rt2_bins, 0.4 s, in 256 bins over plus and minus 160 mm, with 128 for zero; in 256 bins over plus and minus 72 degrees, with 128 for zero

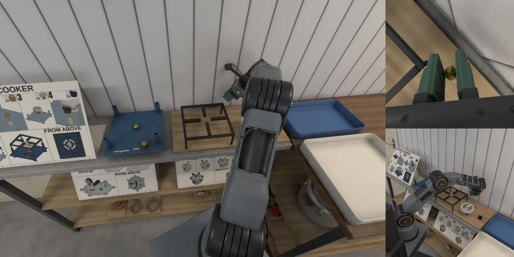R 547 -328 897, 47 34 -82, 59 -81 0, 17. Base. Head -27 47. Camera 11 130 1408, 61 -31 -73, -45 -89 0

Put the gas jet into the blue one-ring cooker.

0 135 189 147 128 128 133 255 128 128 128 128 128
